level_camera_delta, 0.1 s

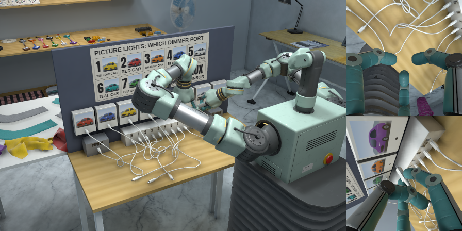R 117 761 1527, -69 60 41, 18 68 -71, 19, tips 0 28 102, 7 3 146, -16 6 151. L 35 691 1303, -6 99 15, -36 -16 92, 28, tips 0 22 133, 19 -11 133, -19 -11 132. Base. Camera 924, 0 47 88, 100 0 0

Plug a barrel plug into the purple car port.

R494510515508508491485t500500500i491498496m508498497 L494497475490482496499t500500500i500500500m501501500 B500500500
